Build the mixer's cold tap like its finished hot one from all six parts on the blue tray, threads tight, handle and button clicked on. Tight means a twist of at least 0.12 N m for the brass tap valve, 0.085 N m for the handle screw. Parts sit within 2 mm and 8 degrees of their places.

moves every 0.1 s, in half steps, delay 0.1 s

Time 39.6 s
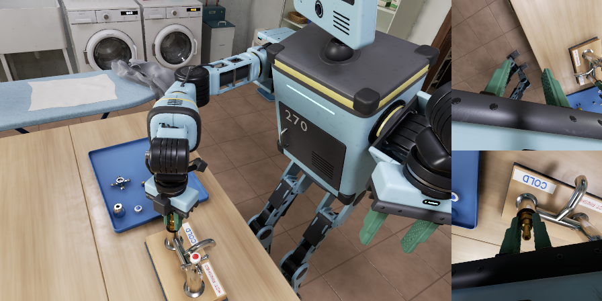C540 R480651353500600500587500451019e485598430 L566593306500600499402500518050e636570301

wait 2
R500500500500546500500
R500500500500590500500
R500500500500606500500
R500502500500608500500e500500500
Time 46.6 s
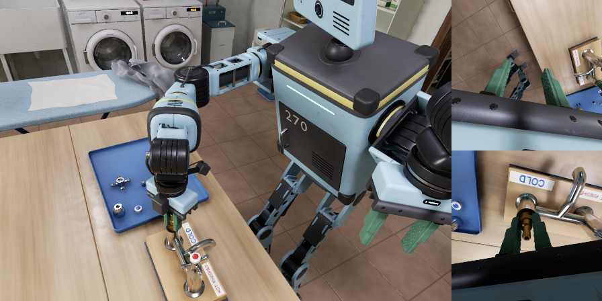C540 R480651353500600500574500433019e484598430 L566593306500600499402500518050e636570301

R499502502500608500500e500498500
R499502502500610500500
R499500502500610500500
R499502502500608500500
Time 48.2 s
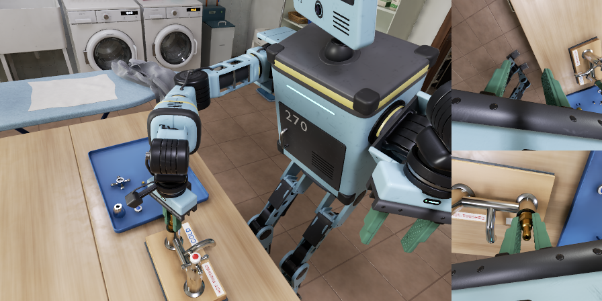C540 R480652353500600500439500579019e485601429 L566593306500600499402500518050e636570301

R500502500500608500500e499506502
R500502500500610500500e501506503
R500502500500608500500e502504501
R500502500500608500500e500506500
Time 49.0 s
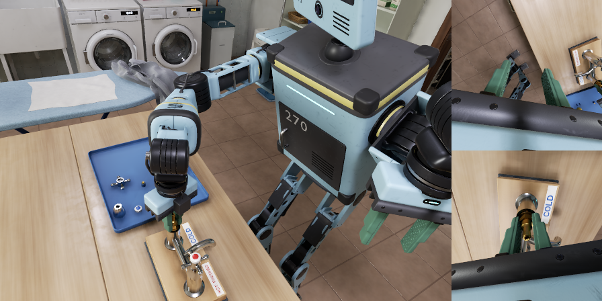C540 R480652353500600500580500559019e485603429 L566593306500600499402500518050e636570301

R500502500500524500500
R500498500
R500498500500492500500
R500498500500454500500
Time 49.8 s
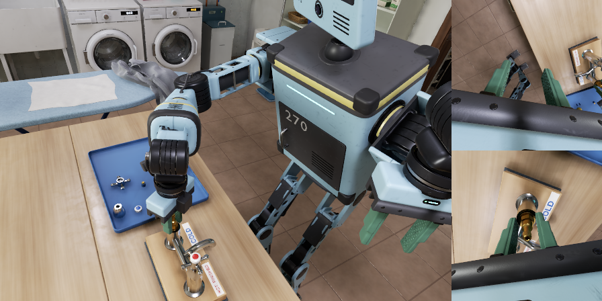C540 R480652352500600500532500595029e485602429 L566593306500600499402500518050e636570301

R502502501500390500500e499498502
R500500500500390500500e500494500
R500500500500392500500e500494500
R501502498500392500500e500498500
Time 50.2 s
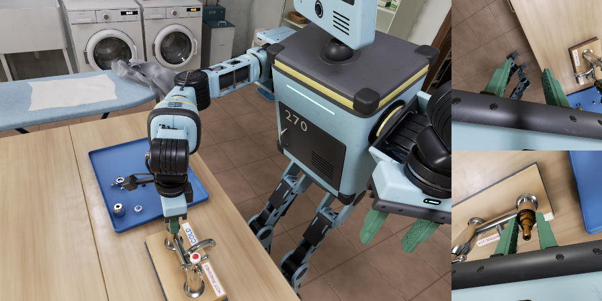C540 R480652353500600500453500588029e485601430 L566593306500600499402500518050e636570301

R499496497500392500500e500494500
R500500500500392500500e500496500
R500500500500390500500e500498500
R500500500500392500500e500496500
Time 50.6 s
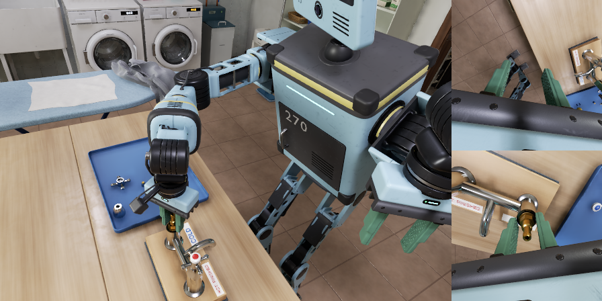C540 R480651352500600500404500527029e485600429 L566593306500600499402500518050e636570301

R500504500500392500500e500498500
R500500500500392500500e500496500
R499500502500392500500e500496500
R500502500500390500500e500498500
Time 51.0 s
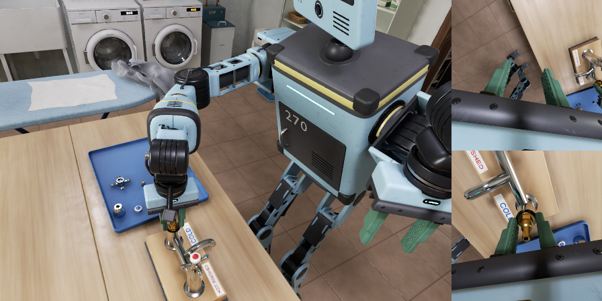C540 R480652353500600500413500450029e485600430 L566593306500600499402500518050e636570301

R500500500500390500500e500498500
R500500500500392500500e500498500
R500496500500392500500e499496502
R500500500500392500500e499496502
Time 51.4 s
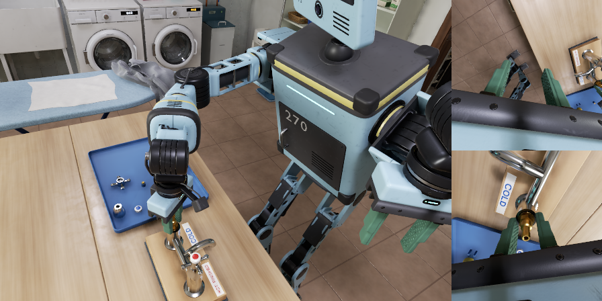C540 R480652353500600500476500403029e485599429 L566593306500600499402500518050e636570301

R500500500500390500500e499498502
R498498499498390499500e499496502
R500500500500392500500e499498502
R500500500499392502500e500498500
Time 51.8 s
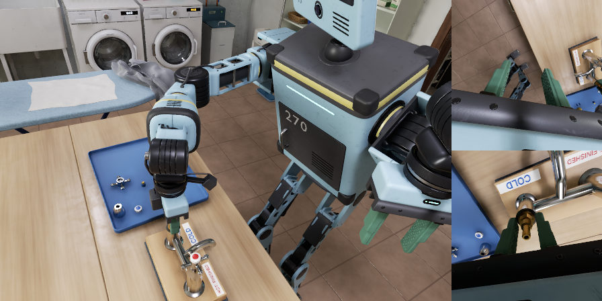C540 R480652353501600500553500415029e484598430 L566593306500600499402500518050e636570301

R500500500500398500500e500498500
R500498500500436500500e500498500
R502502501500476500500e500502500
hold
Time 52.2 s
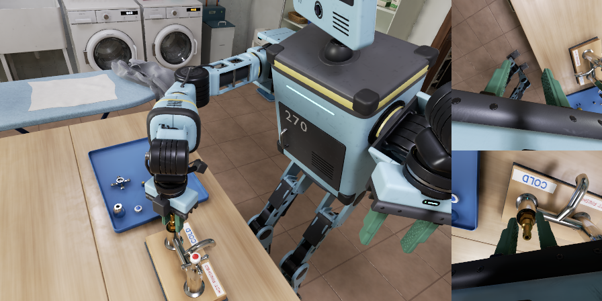C540 R480652353500600500587500451029e484598430 L566593306500600499402500518050e636570301

R500502500500500500471
hold
hold
hold
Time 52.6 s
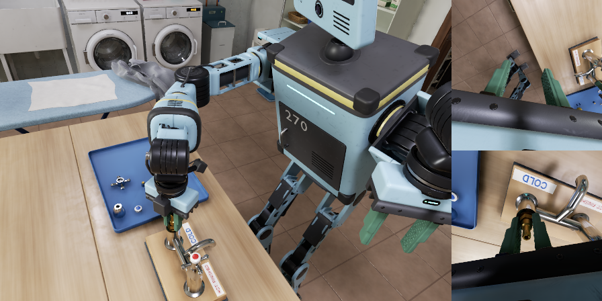C540 R480652353500600500587500451019e485598430 L566593306500600499402500518050e636570301

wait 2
R500500500500546500500
R500500500500590500500
R500500500500606500500
R500500500500608500500e500498500
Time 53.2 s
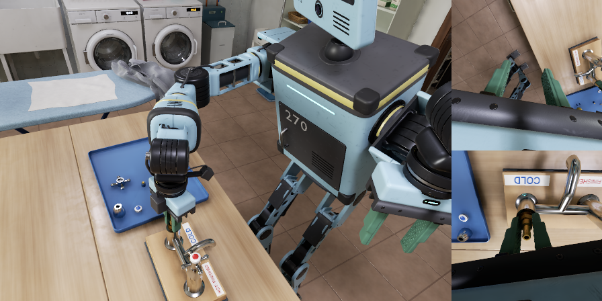C540 R480652353500600500551500414019e485599430 L566593306500600499402500518050e636570301

R501502498500610500500e500496500
R501502498500610500500e501500498
R501502498500608500500e501504498
R501502498500608500500e500504500
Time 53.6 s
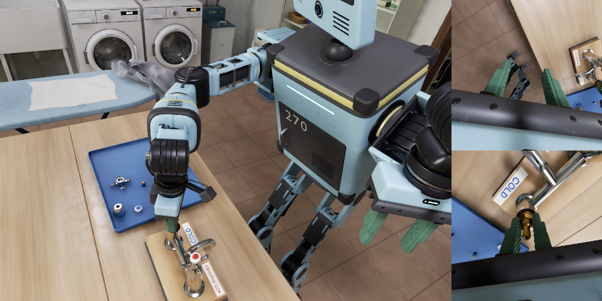C540 R480652353500600500473500404019e485599430 L566593306500600499402500518050e636570301

R501502498500608500500e500504500
R501502498500610500500e502504501
R501504498500610500500e503504499
R501504498500610500500e503504499
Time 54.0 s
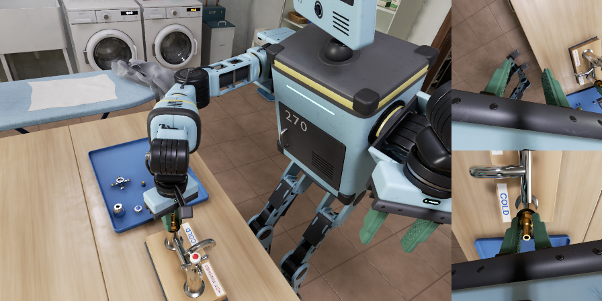C540 R480652353500600500412500453019e485600430 L566593306500600499402500518050e636570301

R499504497500608500500e500506500
R499502497500608500500e500506500
R499502497500610500500e500506500
R499502497500610500500e502504501
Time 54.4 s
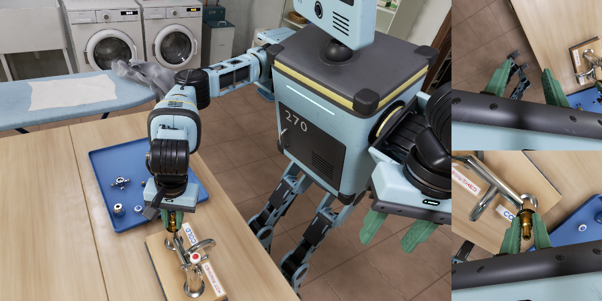C540 R480652353500600500405500530019e485600429 L566593306500600499402500518050e636570301

R498502499500610500500e502504501
R498502499500608500500e502504501
R498500499500608500500e500504500
R499500497500608500500e500504500
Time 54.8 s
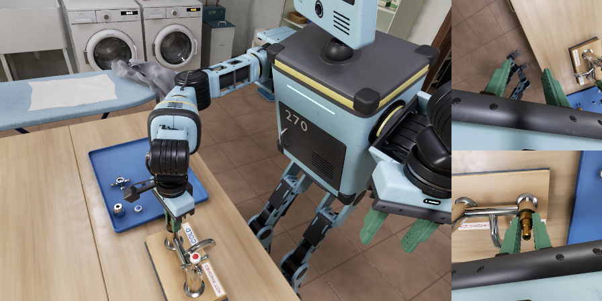C540 R480652353500600500456500590019e485601430 L566593306500600499402500518050e636570301

R499500497500610500500e500504500
R501500498500610500500e502506501
R500500500500610500500e502506501
R500500500500608500500e502504501
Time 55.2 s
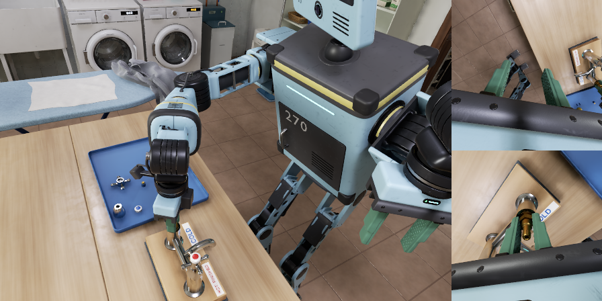C540 R480652353500600500524500597019e485602429 L566593306500600499402500518050e636570301

R500500500500610500500e501504498
R498500499500602500514
R498500499500564500510
R500500500500524500500
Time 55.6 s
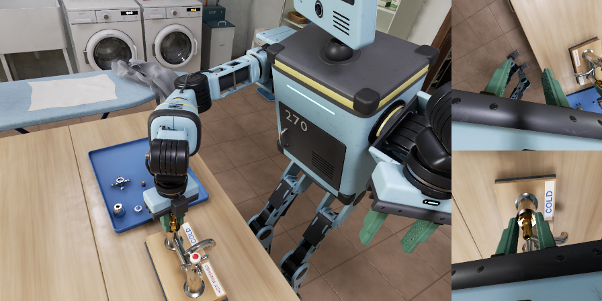C540 R480652353500600500585500552032e485603429 L566593306500600499402500518050e636570301

hold
R500500500500492500500
R500500500500454500500
R500500500500414500500
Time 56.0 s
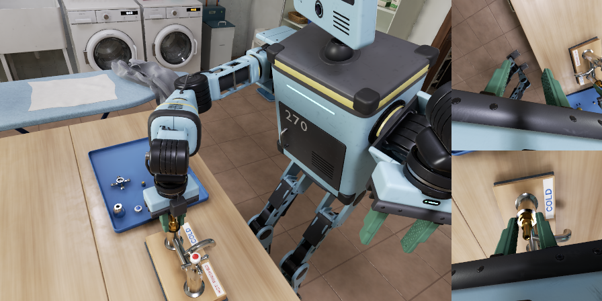C540 R480652353500600500579500562029e485603429 L566593306500600499402500518050e636570301

R500500500500394500500e497492501
R500500500500392500500e497490501
R498500499500392500500e499492502
R498500499500390500500e500494500
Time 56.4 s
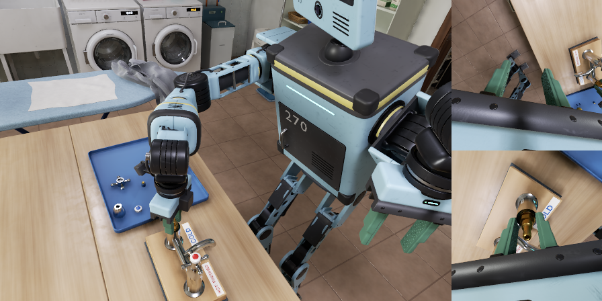C540 R480652352500600500512500599029e485602429 L566593306500600499402500518050e636570301

R500502500500392500500e500496500
R501500498500392500500e500496500
R500498500500390500500e500494500
R500500500500392500500e500496500
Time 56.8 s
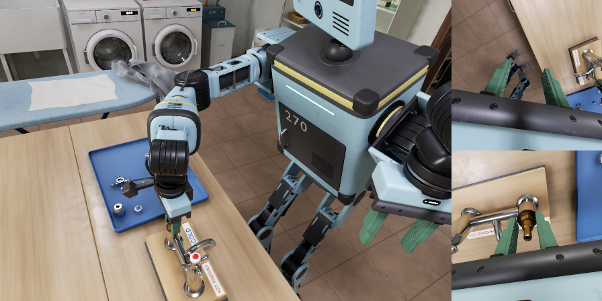C540 R480652352500600500436500577029e485601429 L566593306500600499402500518050e636570301

R497498501500392500500e500496500
R499502502500392500500e499498502
R499500502500390500500e499496502
R500500500500392500500e500496500
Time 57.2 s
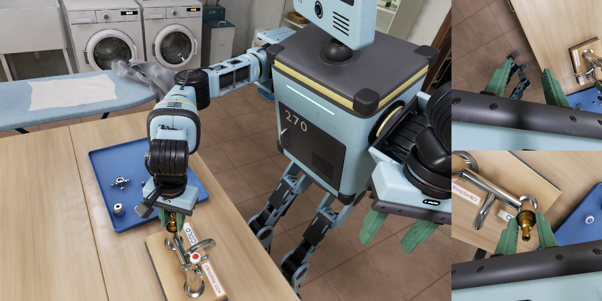C540 R480652352500600500400500508029e485600430 L566593306500600499402500518050e636570301

R502502501500392500500e500498500
R502502501500392500500e499498502
R500500500500390500500e500496500
R500500500500390500500e500498500
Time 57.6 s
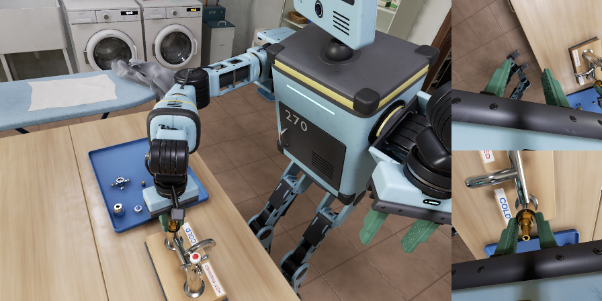C540 R480652353500600500425500434029e485600430 L566593306500600499402500518050e636570301

R501498498500390500500e500496500
R500500500500392500500e500498500
R500502500500392500500e500498500
R500500500498392499500e499496502
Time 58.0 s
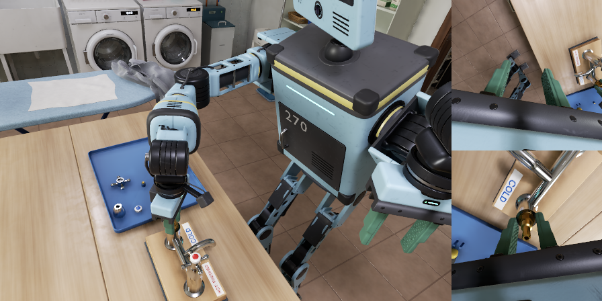C540 R480652353500600500496500400029e485599429 L566593306500600499402500518050e636570301

R500500500498390499500
R500500500499390502500
R500502500499392502500
R501500498500400500500
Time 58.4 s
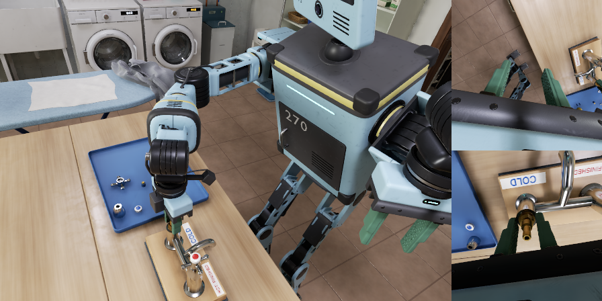C540 R480652353500600500569500428029e484599430 L566593306500600499402500518050e636570301

R501500498500436500500
R501500498500474500500
hold
R500500500500500500471
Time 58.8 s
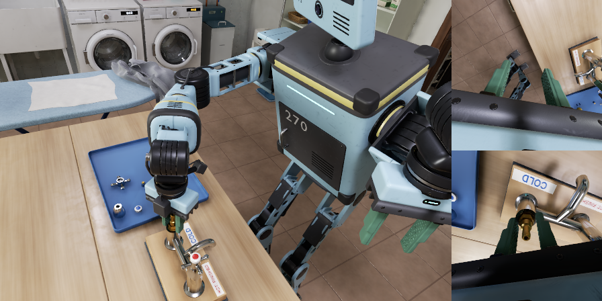C540 R480652353500600500587500451029e485599429 L566593306500600499402500518050e636570301

hold
hold
hold
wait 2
R502500501500544500500e499494502
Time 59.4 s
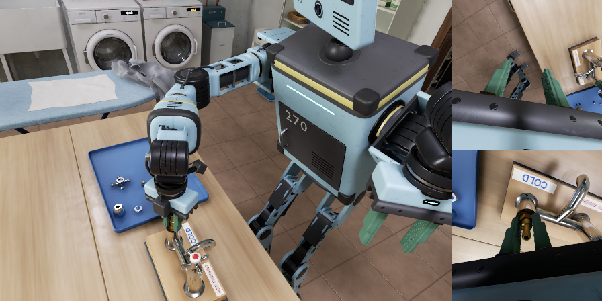C540 R480652353500600500587500451019e485599429 L566593306500600499402500518050e636570301

R502498501500586500500e500494500
R502498501500602500500e500498500
R502498501500602500500e500502500
R502498501500604500500e500502500
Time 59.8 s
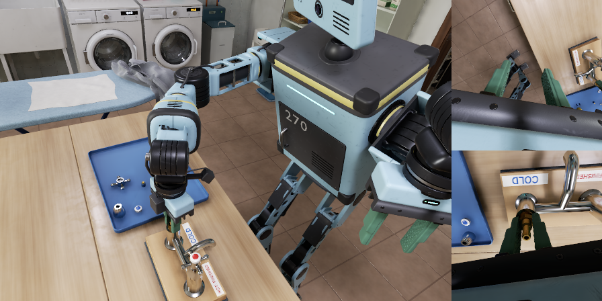C540 R480652353500600500545500411019e485599430 L566593306500600499402500518050e636570301

R502498501500604500500e500502500
R502498501500602500500e500502500
R503498499500602500500e500502500
R501500498500604500500e501502498
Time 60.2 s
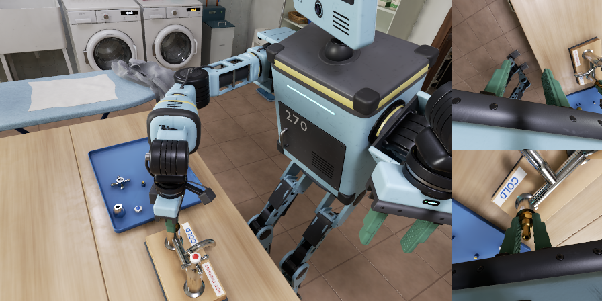C540 R480652353500600500471500404019e484599430 L566593306500600499402500518050e636570301

R501500498500604500500e501502498
R501500498500602500500e503502499
R501500498500602500500e502502501
R501500498500602500500e500502500
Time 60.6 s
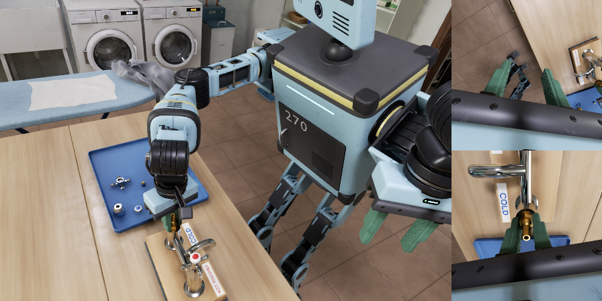C540 R480652353500600500418500443019e485600430 L566593306500600499402500518050e636570301

R501498498500602500500e500504500
R499498497500604500500e500504500
R499498497498604499500e503502499
R499498497500602500500e503502499
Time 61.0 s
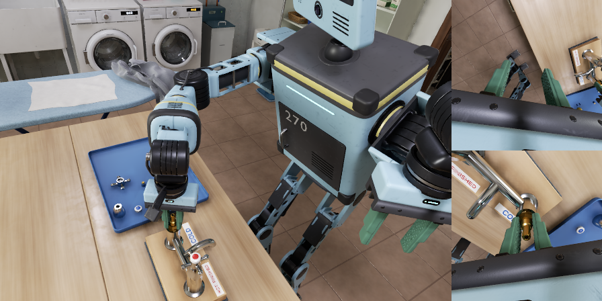C540 R480653353500600500403500524019e485601430 L566593306500600499402500518050e636570301

R499498497500604500500e501502498
R497498496500604500500e500504500
R496498498499602502500e500502500
R496498498499596502500e502502501
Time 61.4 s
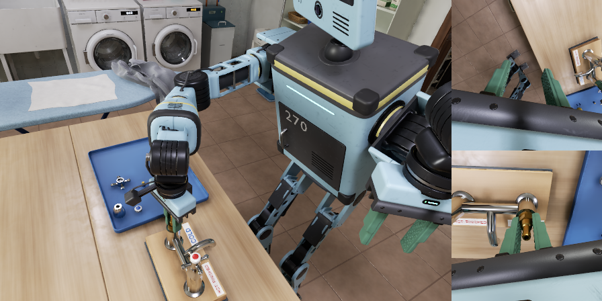C540 R480653353500600501447500585019e485602430 L566593306500600499402500518050e636570301

R496498498499590502500e500502500
R496498498499576502500
R496498500500562500500
R496498500500548500500
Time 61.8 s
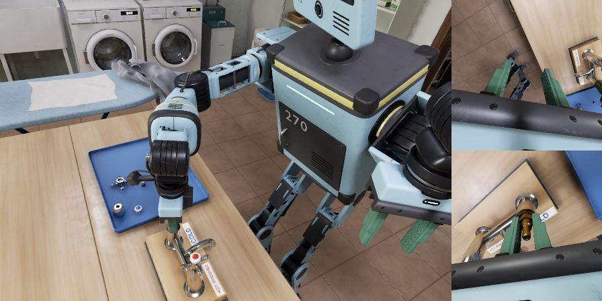C540 R480653353500600500505500600019e485603429 L566593306500600499402500518050e636570301

R496498500499540502500
R496498500499530502500
R496498500500524500500
hold
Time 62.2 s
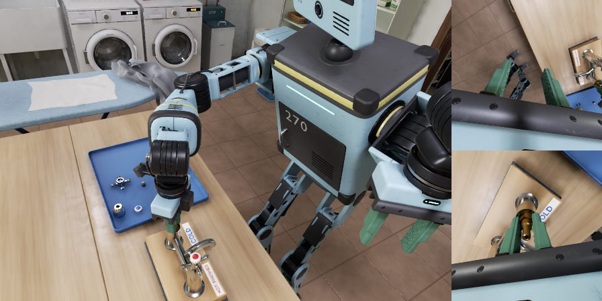C540 R480653353501600500531500595019e485603429 L566593306500600499402500518050e636570301

hold
R496498500499502502500
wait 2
R497498501502502501515
R497498501500500500513
